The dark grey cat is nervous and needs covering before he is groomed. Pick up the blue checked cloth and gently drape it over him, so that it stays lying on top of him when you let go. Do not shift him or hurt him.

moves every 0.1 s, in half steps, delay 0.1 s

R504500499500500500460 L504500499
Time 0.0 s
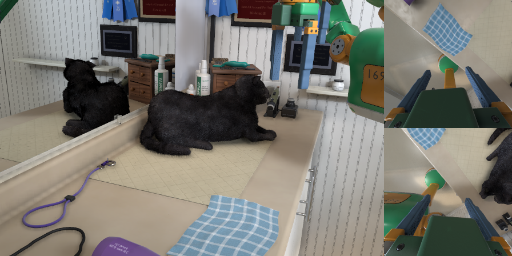C518 R575521494501600501461499592080e594485534 L549535431500600499461501592080e592498414

R491516498494502501500 L509500484
R473542497484506501500 L519500462e510490439
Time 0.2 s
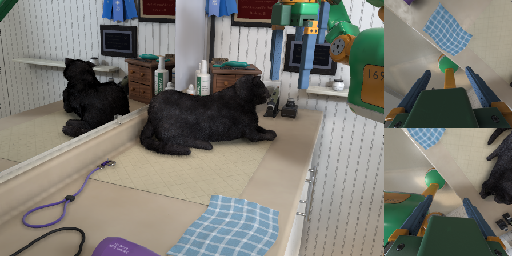C518 R574523494500600499462501592050e594486535 L549535430500600499461501592080e592497412

R456564496476510501500 L526502444e521482420
R446578496470514502500 L530502437e528480427
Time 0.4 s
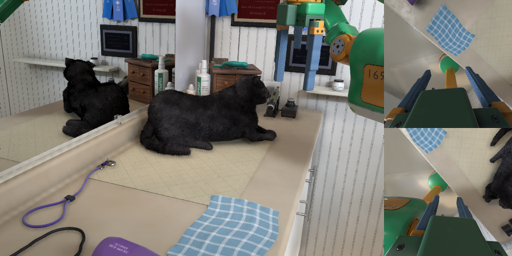C518 R569530494501600490465510593040e590493540 L551535424500600499461501592080e594495403

R445582499468514502500 L531500439e529486439
R447580498470512504500 L528500444e527492450
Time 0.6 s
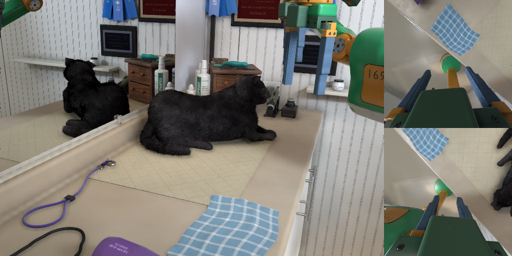C518 R563539493500597478470521593040e585506545 L554535418499600500461500592080e598494396

R448578494473512505500 L524500448e525492460
R444580487475514507500e458654484 L522500455e523492471
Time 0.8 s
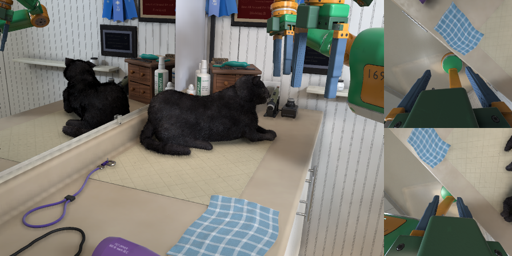C518 R557547493498594467473532591040e578524546 L556535412499600500461500592080e601493391

R438584476480518512500e497614486 L519500464
R437584470489520516500e522568498
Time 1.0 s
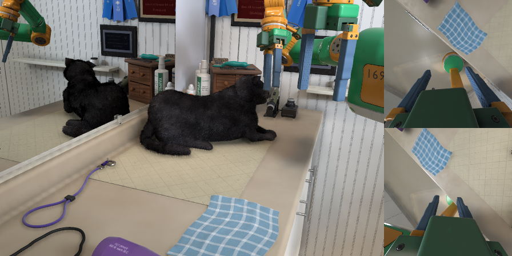C518 R550557490494591458477539589040e577537544 L558535408500600500461500592080e603492388

R437576461496520523500e518534498
R437568451503522528500e499508496
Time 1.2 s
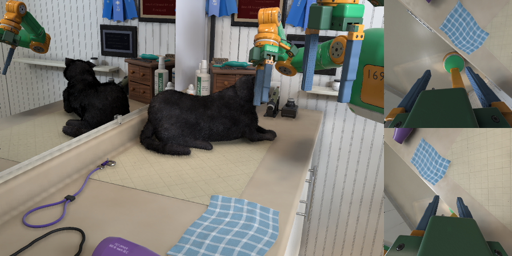C518 R544565485485589457480540590040e579541544 L558535408500600499461501592080e603492388

R442554444508520531500e481480498
R458536453509514527500e473468495
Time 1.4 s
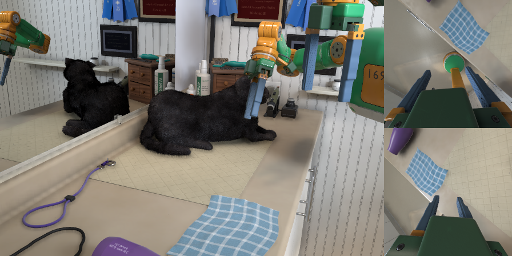C518 R538572479473588461483535592040e577539543 L558535408500600499461501592080e603492388

R470524463510512520500 L503500495
R475522464510512518500
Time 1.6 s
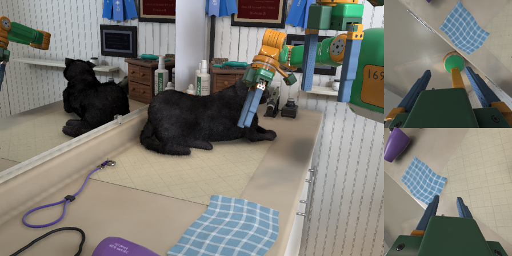C518 R534575475465587466484531594040e573538541 L558535408500600499461501592080e603492388

R471524455513512522500
R469526445517514525500
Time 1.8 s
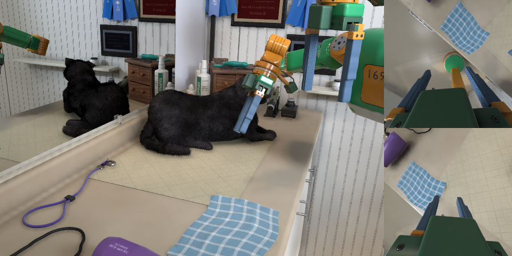C518 R531577471457585471486526596040e568545534 L558535408500600499461501592080e603492388

R468524439522516528500e447550396
R468524439522516528500e454526399
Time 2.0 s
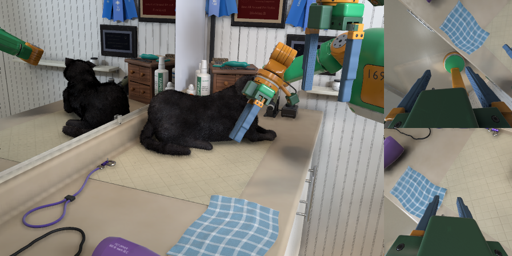C518 R527580464447582480489517598040e563551522 L558535408500600499461501592080e603492388

R468522443520516527500e461506408
R471520447518514527500e471498416
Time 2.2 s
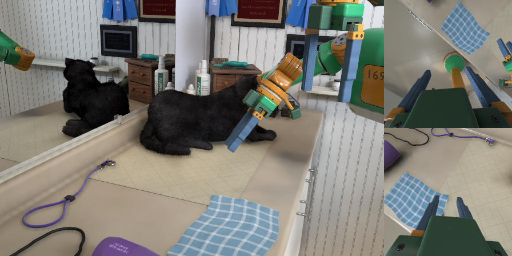C518 R524583458438578489494509599040e558552512 L558535407500600499461501592080e603492388

R477514458515512524500e480494429
R484510469511508516500e487492443
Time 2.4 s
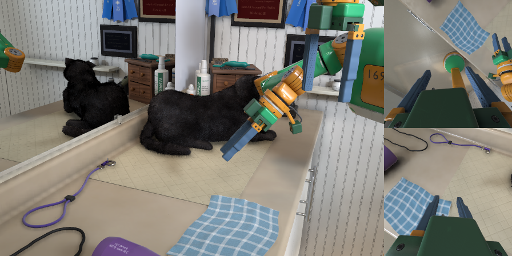C518 R521585452431572497498503600040e556552504 L558535407500600499461501592080e603492388

R490506482506504509500e492494469
hold
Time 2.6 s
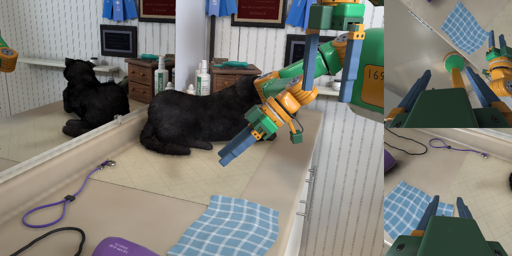C518 R520586450428570500500500600040e556551500 L558535407500600499461501592080e603492388

hold
hold
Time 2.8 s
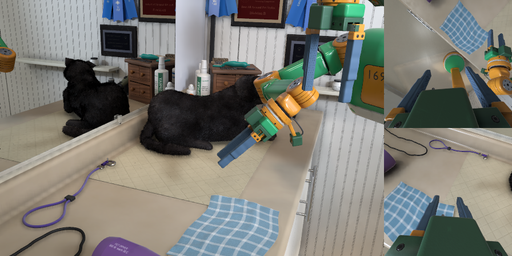C518 R520586450428570500500500600040e555551500 L558535407500600499461501592080e603492388

hold
hold
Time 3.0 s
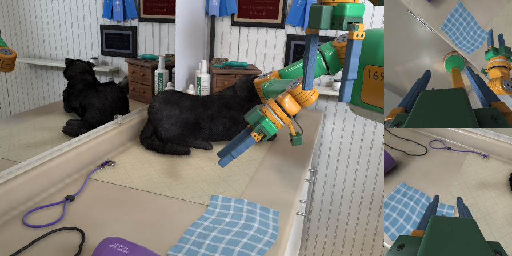C518 R520586450428570500500500600040e555551500 L558535408500600499461501592080e603492388

L504502499
L506502501
R504500501
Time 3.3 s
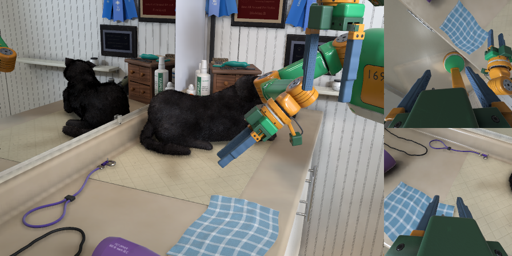C518 R520586450428570500500500600040e555551500 L559536407500600499461501592080e603492388

hold
hold
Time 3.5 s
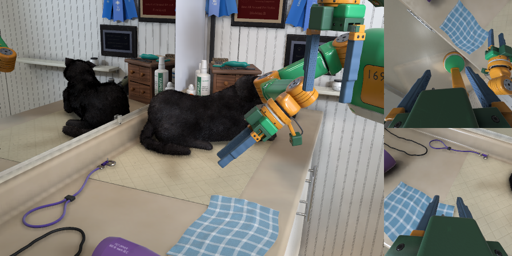C518 R520586450428570500500500600040e556551500 L559536408500600499461501592080e603492388

hold
R496526499e500498502 L502500500
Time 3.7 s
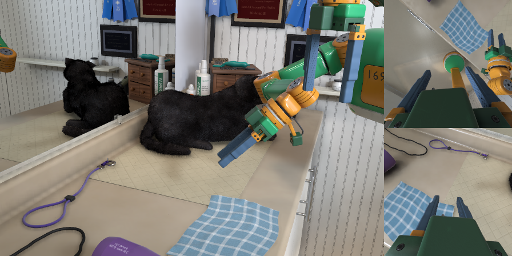C518 R520586450428570500500500600040e556551500 L559535408500600499461501592080e603492388

R489556498500498502500e499494504
R487568496500496502500e495490503
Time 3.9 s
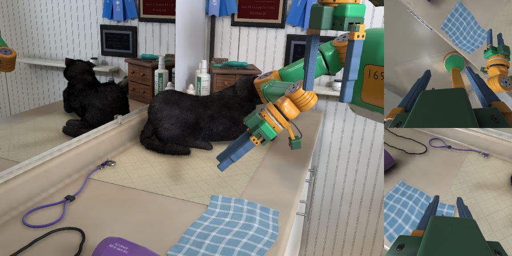C518 R518592450428569500499500600040e556551500 L559535407500600499461501592080e603492388

R489566496500494500500e493490497
R491562496e495490493
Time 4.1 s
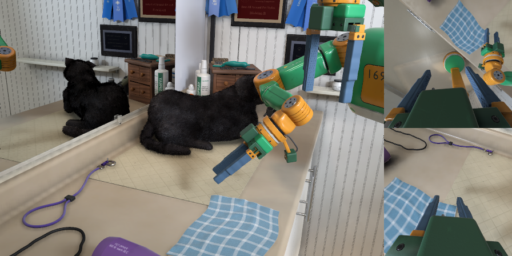C518 R517599449428569499498499600040e555550500 L559536407500600499461501592080e603492388

R493558497e496492489
R498546498498498500500e498494488
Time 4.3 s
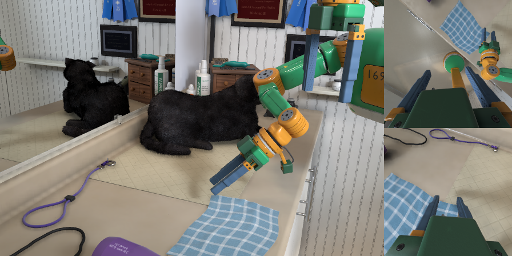C518 R516606449428569498497499600040e555549498 L559535407500600499461501592080e603492388

R502534498e498496490
R502526500500498498500e498498490
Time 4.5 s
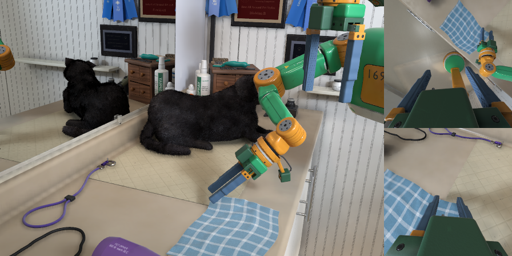C518 R516610449427569497496500600040e555549497 L559535407500600499461501592080e603492388

R502520502e498500492
R502510502e499500496
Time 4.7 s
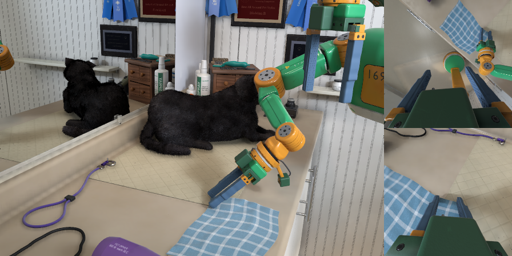C518 R516611449427569497496499600040e554549496 L559535407500600499461501592080e603492388

Re502502498
hold
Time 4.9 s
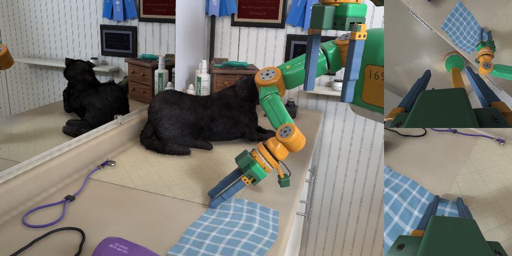C518 R516612449427568497496499600040e554549496 L559535407500600499461501592080e603492388

R502508502
R502508502498500498490
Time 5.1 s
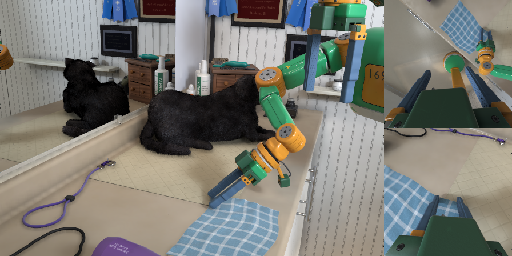C518 R516612449427569497496499600040e554549496 L559535407500600499461501592080e603492388

R502508502498500498490
R502508500499500496490
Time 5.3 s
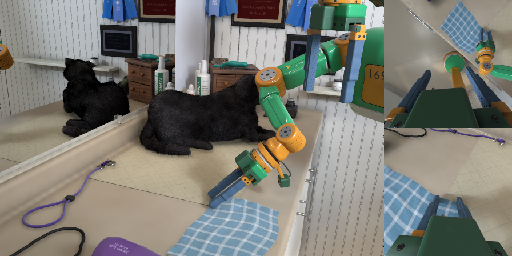C518 R516612449427568497496499600031e554549496 L559535408500600499461501592080e603492388

R501508496499500496490
R501508496500500498490
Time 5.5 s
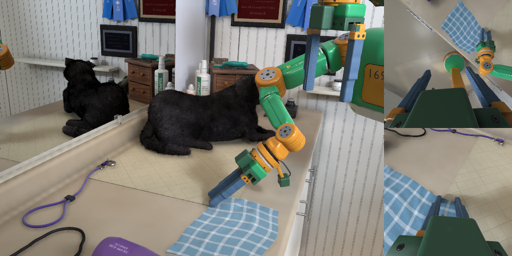C518 R516611449427569497496499600022e554549496 L559535408500600499461501592080e603492388

R502508500500500498490
R502510502498500498490
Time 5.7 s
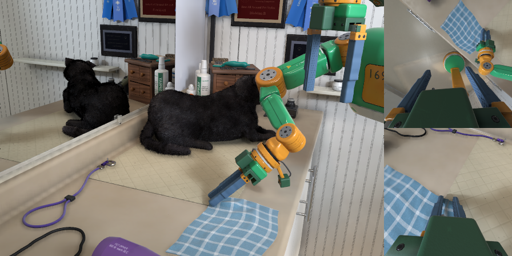C518 R516611448427568497496499600014e554549496 L559535407500600499461501592080e603492388

R500510502500500498493
R501508504499500496494
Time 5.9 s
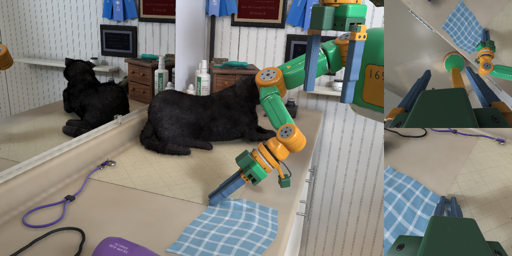C518 R516611449427568497496500600005e554549496 L559535407500600499461501592080e603492388

hold
hold
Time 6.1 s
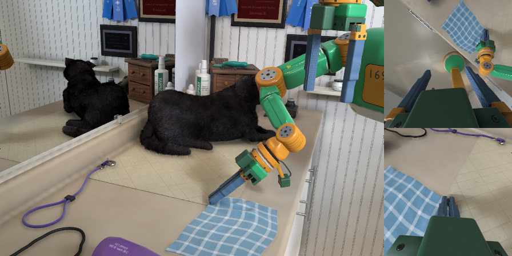C518 R516611449427569497496500600004e554549496 L559535407500600499461501592080e603492388

hold
hold
hold
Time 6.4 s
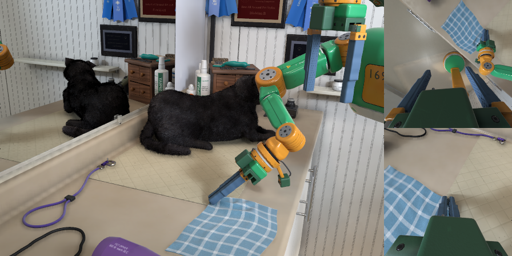C518 R516611449427569497496500600004e554549496 L559535407500600499461501592080e603492388

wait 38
R503492504e494486499
R503472505e486470503
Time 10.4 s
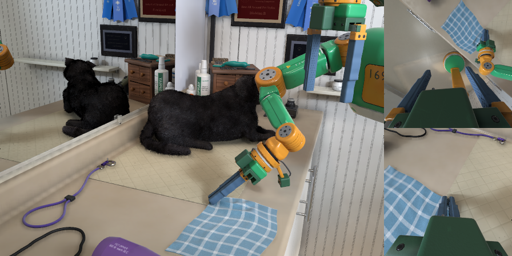C518 R516611449428569497496500600003e554548497 L559535407500600499461501592080e603492388

R502450508500498500495e486464511
R504434511
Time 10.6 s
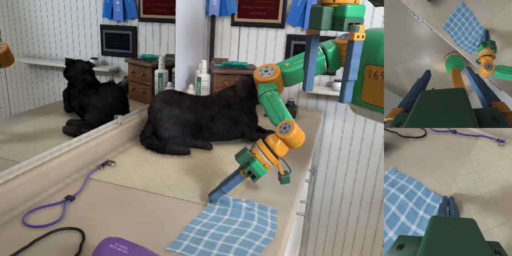C518 R516608449428569497496500600003e552544498 L558536407500600499461501592080e603492388

R505418513
R503408514
